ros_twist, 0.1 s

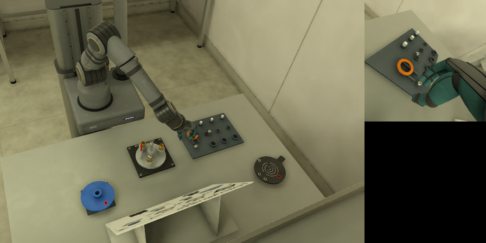R 396 274 74, 0 0 -100, 10 99 0, 25, tips 13 20 105, 20 59 106, 6 58 105. Base. Camera 1074 -185 1085, -56 36 -75, 42 90 12

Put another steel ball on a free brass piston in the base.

twist: {linear: {x: -0.044, y: 0.198, z: -0.048}, angular: {x: -0.05, y: -0.09, z: -0.68}}
gripper: {position: 0.025}
thumb: {thumb_x: 0.000, thumb_y: 0.000, thumb_z: 0.000}
index: {index_x: 0.000, index_y: 0.000, index_z: 0.000}
middle: {middle_x: 0.000, middle_y: 0.000, middle_z: 0.000}
cmd_vel: {linear: {x: 0.000, y: 0.000}, angular: {z: 0.00}}
